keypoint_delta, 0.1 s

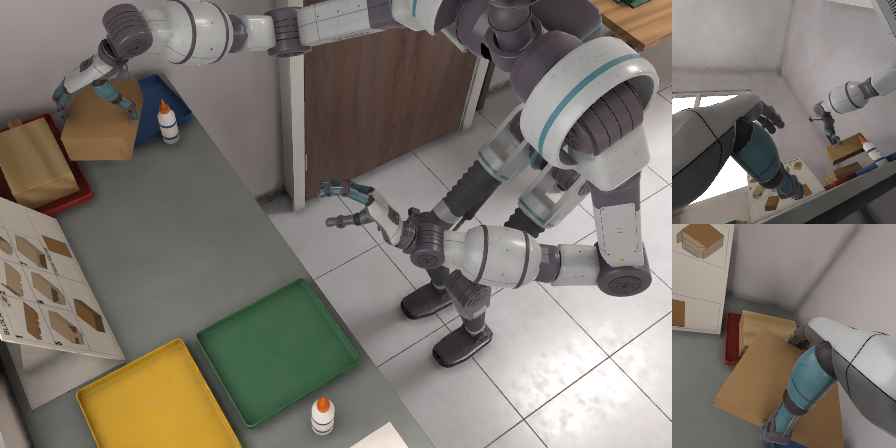R -519 1091 1091, 0 100 -2, -100 0 -2, 119, tips 22 -24 145, 29 133 151, 6 132 153. L 25 1167 900, -98 15 13, 14 99 -1, 106, tips 22 5 153, 30 -121 155, 5 -121 154. Base. Camera 2030, 3 81 59, 100 -3 0

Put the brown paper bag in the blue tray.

R489509558497499464505501538t499505501i499489503m500496500 L500500500499495500501504500t500500500i500500500m500499500 B500500500
